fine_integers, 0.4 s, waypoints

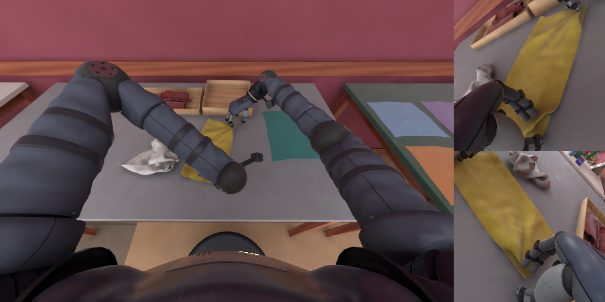R 635 -46 23, 1 3 -100, -18 98 3, 25, tips 15 27 124, 24 66 125, 6 67 125, -10 40 66, -21 39 60. L 369 44 20, 1 4 -100, -83 -56 -3, 25, tips 15 -27 124, 23 -67 125, 7 -67 125, -10 -40 66, -21 -39 59. Base. Head 0 54. Camera 123 0 522, 58 0 -81, 0 -100 0
63510,-4623,2255,-2830,31138,505,2493,1507,2662,12402,2360,6644,12508,600,6666,12488,-977,3994,6570,-2133,3921,5994,36930,4409,2008,-27380,14605,132,2505,1477,-2688,12448,2334,-6661,12535,653,-6725,12514,-985,-3995,6591,-2115,-3869,5932,0,0,0,-5,9495

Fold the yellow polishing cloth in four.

63416,-5737,3614,-2150,31181,638,2506,1498,2663,12414,2354,6648,12485,597,6692,12497,-980,3984,6568,-2111,3923,5998,34543,3560,2232,-26440,16291,159,2511,1462,-2676,12453,2332,-6668,12533,651,-6712,12524,-990,-3999,6580,-2056,-3873,5897,7,0,1,-10,9492
